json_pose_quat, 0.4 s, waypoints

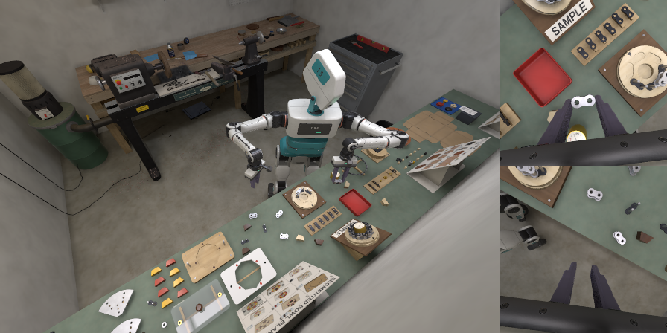R 469 -368 1029, 0 0 -100, 82 -58 0, 30. L 411 144 1001, 24 1 -97, 2 -100 0, 48. Base. Camera 1167 -365 2095, -61 -3 -79, -3 100 -1
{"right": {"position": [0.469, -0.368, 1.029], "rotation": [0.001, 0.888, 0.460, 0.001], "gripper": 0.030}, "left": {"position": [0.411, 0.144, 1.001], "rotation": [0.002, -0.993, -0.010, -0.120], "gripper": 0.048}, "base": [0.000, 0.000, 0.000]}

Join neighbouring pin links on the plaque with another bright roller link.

{"right": {"position": [0.468, -0.368, 1.030]}, "left": {"position": [0.417, -0.009, 0.976], "rotation": [-0.008, -0.990, 0.076, -0.120], "gripper": 0.043}}
